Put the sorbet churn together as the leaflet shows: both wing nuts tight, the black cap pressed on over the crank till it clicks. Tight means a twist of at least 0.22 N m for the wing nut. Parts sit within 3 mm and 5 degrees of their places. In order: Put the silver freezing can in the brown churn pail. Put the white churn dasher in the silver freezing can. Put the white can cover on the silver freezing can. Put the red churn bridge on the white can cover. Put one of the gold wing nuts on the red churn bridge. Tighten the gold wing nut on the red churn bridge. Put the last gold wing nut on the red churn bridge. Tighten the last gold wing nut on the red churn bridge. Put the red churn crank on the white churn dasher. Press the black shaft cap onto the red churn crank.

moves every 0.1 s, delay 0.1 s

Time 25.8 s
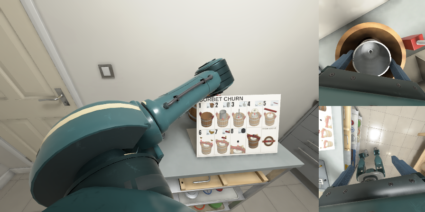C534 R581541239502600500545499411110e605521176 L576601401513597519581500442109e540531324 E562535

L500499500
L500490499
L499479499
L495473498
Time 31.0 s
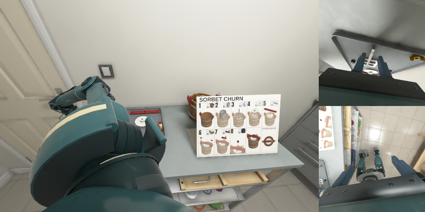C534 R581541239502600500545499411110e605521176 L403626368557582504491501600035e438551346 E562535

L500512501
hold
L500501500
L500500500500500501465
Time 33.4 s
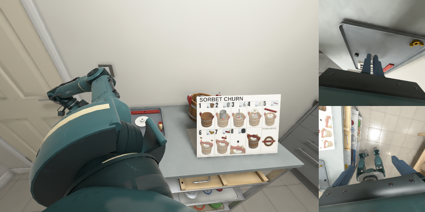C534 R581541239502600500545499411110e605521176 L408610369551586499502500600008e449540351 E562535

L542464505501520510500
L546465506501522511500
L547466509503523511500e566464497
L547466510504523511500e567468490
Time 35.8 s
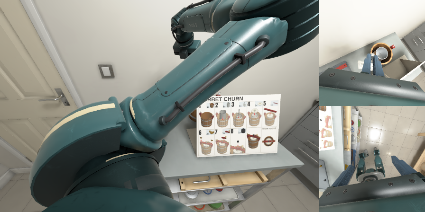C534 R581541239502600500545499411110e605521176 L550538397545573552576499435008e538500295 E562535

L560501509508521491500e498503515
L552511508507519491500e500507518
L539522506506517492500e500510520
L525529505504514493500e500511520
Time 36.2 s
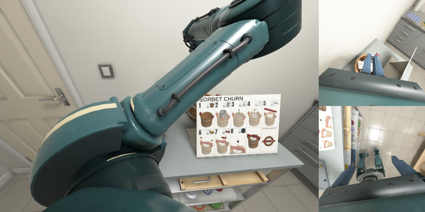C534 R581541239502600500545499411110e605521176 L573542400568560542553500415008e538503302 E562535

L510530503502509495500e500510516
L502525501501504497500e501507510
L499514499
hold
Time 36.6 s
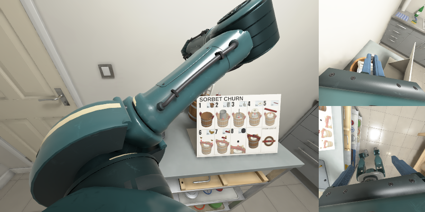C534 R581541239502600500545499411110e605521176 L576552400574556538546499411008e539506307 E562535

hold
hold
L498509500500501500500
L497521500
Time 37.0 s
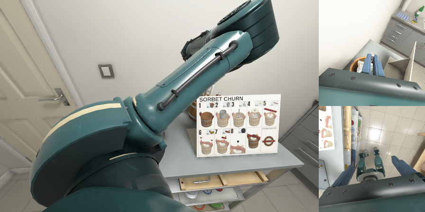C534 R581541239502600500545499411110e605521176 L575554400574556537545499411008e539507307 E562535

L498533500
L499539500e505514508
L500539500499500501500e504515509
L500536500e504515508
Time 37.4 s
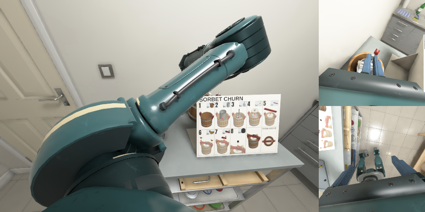C534 R581541239502600500545499411110e605521176 L575570400574556537545499411008e541513310 E562535

L499531500500500500500
L498526500
L499519500
L500512500
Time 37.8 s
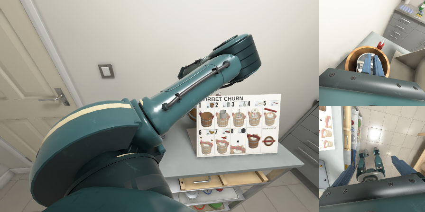C534 R581541239502600500545499411110e605521176 L575581401574556537545499411008e543519313 E562535

L500509500
L499509500
L499505500
L499502500
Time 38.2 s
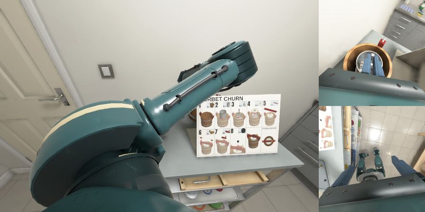C534 R581541239502600500545499411110e605521176 L575585401574556536545498411008e543521314 E562535

hold
hold
L500501500500500501522
hold
L500500500
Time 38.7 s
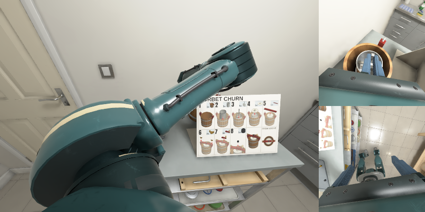C534 R581541239502600500545499411110e605521176 L575585401574556537545499411013e543521314 E562535

hold
L499498499
L494491497
L488483494500499500526e497485494
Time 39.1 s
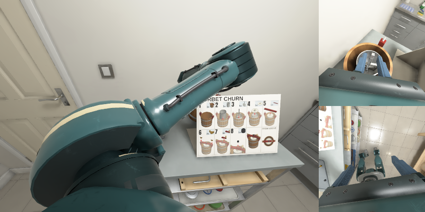C534 R581541239502600500545499411110e605521176 L574584400574557537545499411030e543520313 E562535

L484478493499497501500e496480489
L480478493498494503500e498481485
L469484494497489505500e499483482
L459491494496486507500e500486482
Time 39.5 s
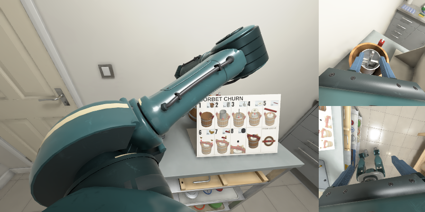C534 R581541239502600500545499411110e605521176 L566575398569559541551499414055e542512307 E562535

L450501493494483508500e501491486
L443510494493479508500e501495490
L442517494492478508500e501499495
L442521494490477508500e501503501
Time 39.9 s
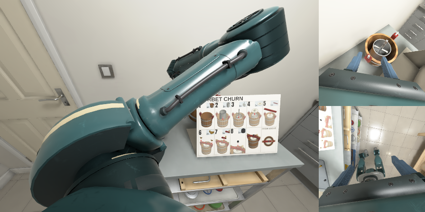C534 R581541239502600500545499411110e605521176 L543577395549571552573499432056e542509303 E562535

L442524493489477508500e501505506
L443526493489477507500e500506510
L445527494488476506500e498508516
L446527494488476505500e495510522
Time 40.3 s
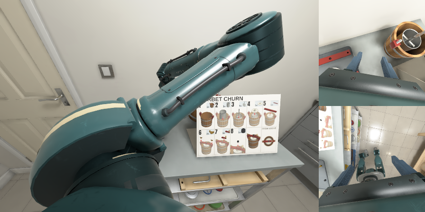C534 R581541239502600500545499411110e605521176 L518587392522583551592499462056e542512308 E562535

L445528493488477504500
L445529491488477502500
L448531490488478501500
L451533490488479500500
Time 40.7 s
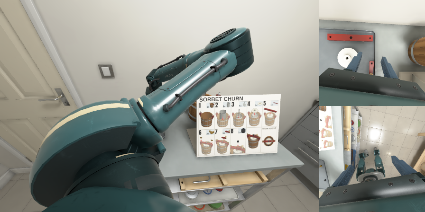C534 R581541239502600500545499411110e605521176 L494600389502592539600499497056e538518320 E562535

L456532492489481500500e481517534
L462529494491484499500
L473524495494488499500
L483518496496492499500
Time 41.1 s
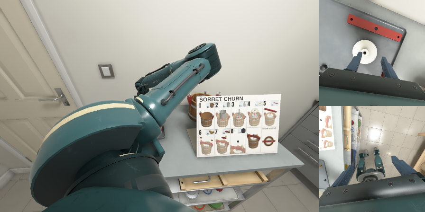C534 R581541239502600500545499411110e605521176 L475614386494597524597500524056e530525334 E562535

L493509498
hold
hold
hold
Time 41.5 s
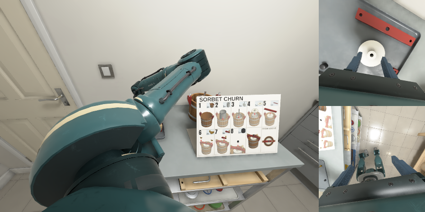C534 R581541239502600500545499411110e605521176 L472617385494598521596500528056e528527336 E562535

hold
L500507500
L501515500
L501519500
L501520500
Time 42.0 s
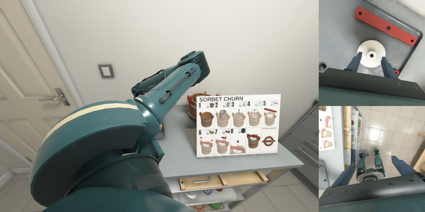C534 R581541239502600500545499411110e605521176 L473621385494598521596500528056e528530337 E562535

L501516500
L500512500
L500506500
hold
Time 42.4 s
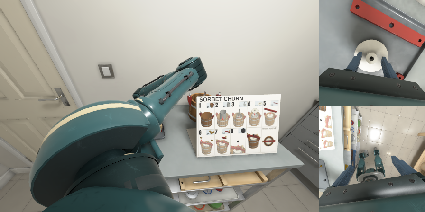C534 R581541239502600500545499411110e605521176 L473628385494598521596500528056e528533338 E562535

hold
L500500500500499500460
L500500500500499500460
L500500500500500500460
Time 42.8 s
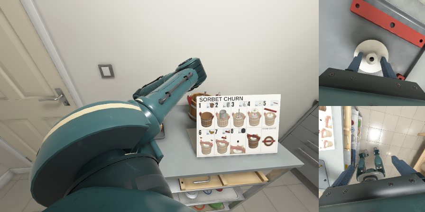C534 R581541239502600500545499411110e605521176 L473628385494598521596500529043e528533338 E562535

L500500500500500500460
L500500500500500500466
hold
L500496500
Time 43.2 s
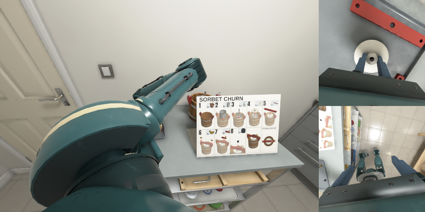C534 R581541239502600500545499411110e605521176 L473628385494598521596500529031e528533338 E562535

L500489500
L501482500
L501478499e502485494
L500478500e501485494
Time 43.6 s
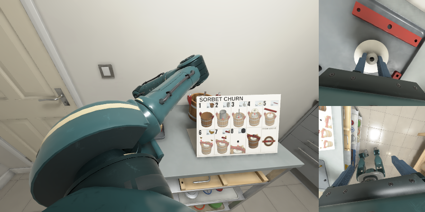C534 R581541239502600500545499411110e605521176 L473621385494598521596500529031e529529336 E562535

L500482500e501489495
L500489500
hold
hold
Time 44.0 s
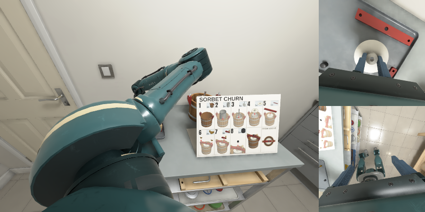C534 R581541239502600500545499411110e605521176 L473616385494598521596500529031e529526335 E562535

L500500500
hold
L501494500500502500500
L503484500500505500500
L510473502500509500500
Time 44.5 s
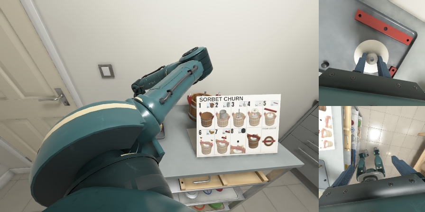C534 R581541239502600500545499411110e605521176 L474614385494598521596500527031e529525334 E562535

L522464506500514500500
L534461509500518500500
L542462511499520500500e511482476
L547465512499522500500e509484478
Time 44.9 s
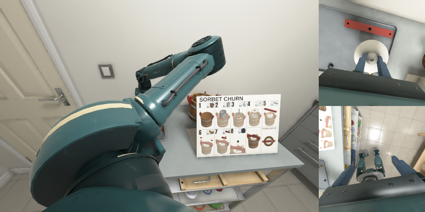C534 R581541239502600500545499411110e605521176 L487596388500598522600500500031e534516325 E562535

L549469512500523500500e508487480
L550473512500524500500e506490484
L552476513500524500500e504494489
L554479513500524500500e503497493
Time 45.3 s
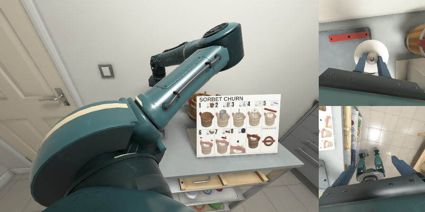C534 R581541239502600500545499411110e605521176 L506585393506598520595501469031e536513319 E562535

L556481513500523499500e501498496
L555482513500523499500e499500501
L554483514500523500500e498503506
L552487513500521500500e498506509
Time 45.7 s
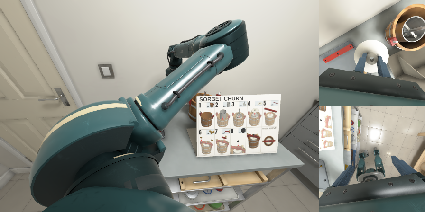C534 R581541239502600500545499411110e605521176 L534575399513598516575501434031e537512317 E562535

L549491513500518499500e496508513
L541496511500514499500e496510514
L529501508500510499500e497510511
L517504505500506500500e498507508
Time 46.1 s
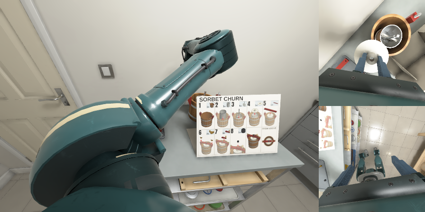C534 R581541239502600500545499411110e605521176 L552573403516598512559500419031e536517323 E562535

hold
hold
L500500500
hold
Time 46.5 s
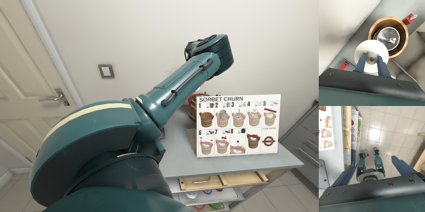C534 R581542239502600500545499411110e605521176 L553574404516598512557500418031e535518324 E562535

hold
L513500498
L527501496500500499500
L533502495
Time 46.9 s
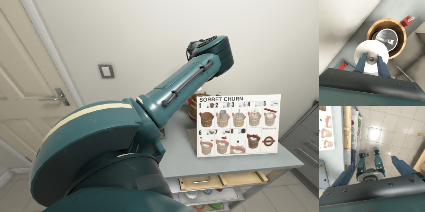C534 R581541239502600500545499411110e605521176 L559575403517598512557500418031e536520324 E562535

L533501496
L531501496
L527502497
L519502498
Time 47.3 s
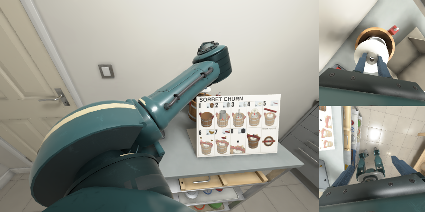C534 R581541239502600500545499411110e605521176 L573575401517598512557500418031e537525325 E562535

L511502499
L505504499
L502507499
L500511499
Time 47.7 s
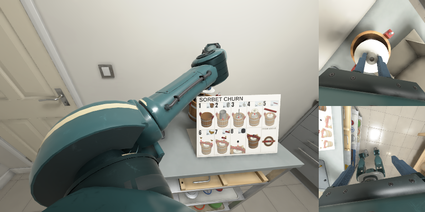C534 R581541239502600500545499411110e605521176 L576577401517598512557500418031e537526326 E562535

L500514499
L500515500
L499513501
L500507500
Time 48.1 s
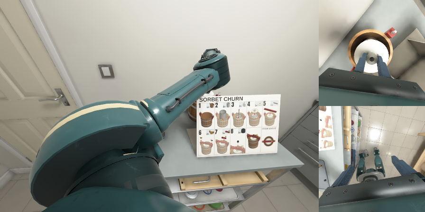C534 R581541239502600500545499411110e605521176 L576583401517598512557500418031e539529325 E562535

hold
hold
hold
L500508501e499501500
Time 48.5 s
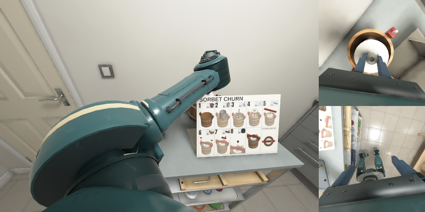C534 R581541239502600500545499411110e605521176 L576584401517598512557500418031e539529325 E562535

L500515501e500504500
L499517500e502506499
L500515500e502506498
L501512500e501506499
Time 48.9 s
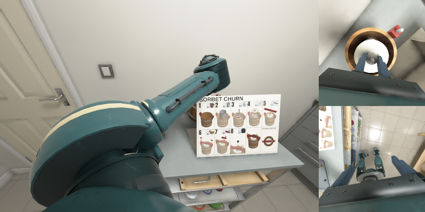C534 R581541239502600500545499411110e605521176 L576590401517598512557500418031e539531325 E562535

L500509500e500503499
L500506500
hold
hold
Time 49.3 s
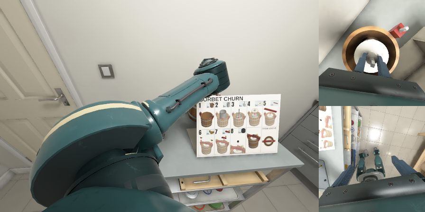C534 R581541239502600500545499411110e605521176 L576593401517598512557500418031e540532325 E562535

hold
hold
hold
L499501500500500500519
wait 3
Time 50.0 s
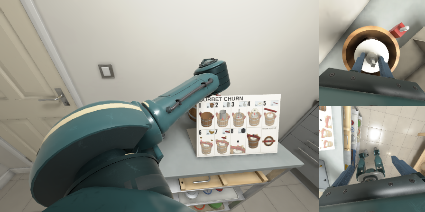C534 R581541239502600500545499411110e605521176 L576593401518598512557500418049e540532325 E562535

hold
hold
L500498500
L500488500
L500477501501500500491
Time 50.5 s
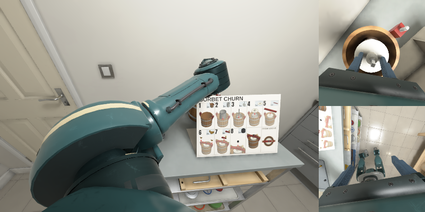C534 R581541239502600500545499411110e605521176 L576591401517598512557500418050e540532325 E562535

L495469501501502500500
L488466502501504499500
L475472502501505498500
L464481501501505498500e495473492
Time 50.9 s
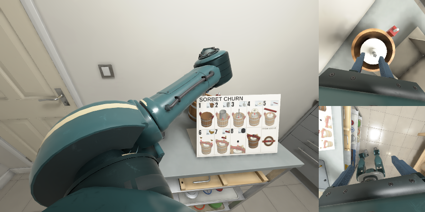C534 R581541239502600500545499411110e605521176 L570578402520597513553501415041e538524323 E562535

L453491502501506498500
L446500504501507498500
L444508505501507498500
L444513506501507498500
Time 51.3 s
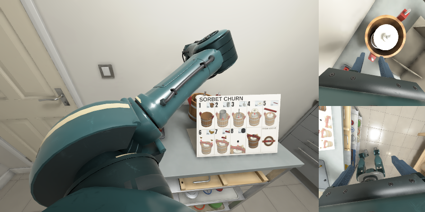C534 R581541239502600500545499411110e605521176 L547577403524596512544500410041e534515323 E562535

L447516505501507498500e482490514
L449519504501507497500e479492517
L449520504501508497500e477496520
L448522505501508498500e474500523
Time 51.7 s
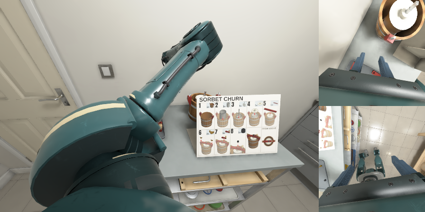C534 R581541239502600500545499411110e605521176 L527584405530595511535500406041e528512328 E562535

L449524505501508498500e471503524
L450527504501507497500
L451528505501507497500
L452528505501507497500
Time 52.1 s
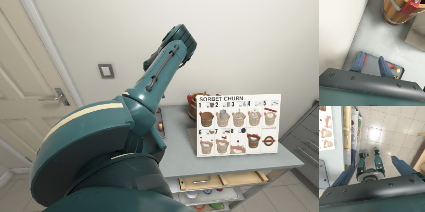C534 R581541239502600500545499411110e605521176 L502597408536593508523500403041e512514342 E562535

L454530505501507498500
L455532503501507498500e463519522
L459532503501506498500e463521519
L464531503500505498500e466524515
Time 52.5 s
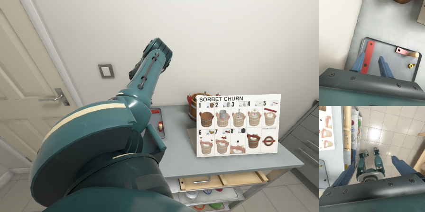C534 R581541239502600500545499411110e605521176 L482611410540592505512500401041e495523352 E562535

L475526502500503499500
L486519501501502499500
L494510501
L498503500500500500500
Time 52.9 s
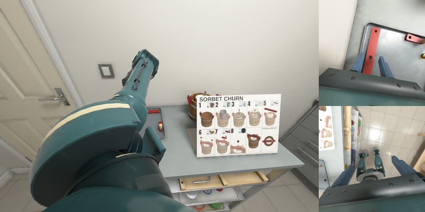C534 R581541239502600500545499411110e605521176 L475619410542591504508500400041e488529355 E562535

hold
hold
L500507500
L500515501
L500520501
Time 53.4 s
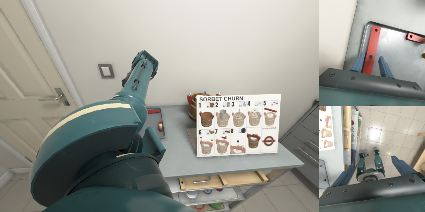C534 R581541239502600500545499411110e605521176 L474621410542591504508500400041e487532356 E562535

L500520501
L499516500
L499512500
hold
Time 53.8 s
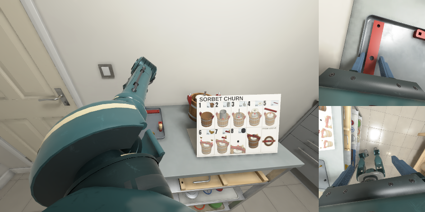C534 R581541239502600500545499411110e605521176 L474628410542591504508500400041e486537356 E562535

hold
L500500500
L500500500500500500460
hold
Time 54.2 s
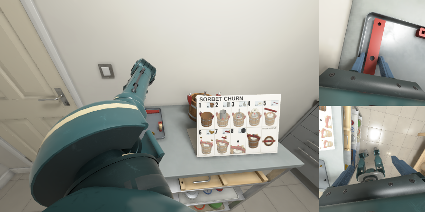C534 R581541239502600500545499411110e605521176 L474630411542591504509500400041e485538356 E562535

hold
hold
L500496500
L501489500
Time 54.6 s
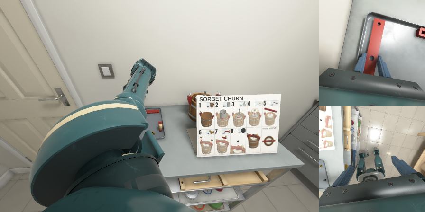C534 R581541239502600500545499411110e605521176 L474630411542591504509500400032e485538356 E562535

L501482500
L500476499e503483497
L500477499e501483497
L499481499
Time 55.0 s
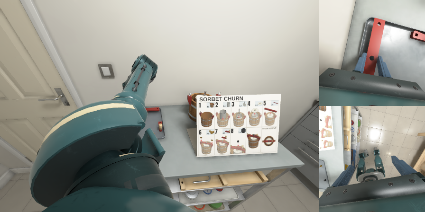C534 R581541239502600500545499411110e605521176 L474622410542591504509500400032e487531355 E562535

L499488499
L500494500
hold
hold
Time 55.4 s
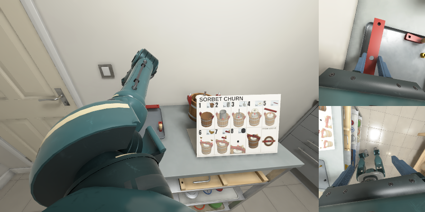C534 R581541239502600500545499411110e605521176 L474617410541591504509500400032e488529355 E562535

L500500500
hold
L501498500
L503487499
L509475499
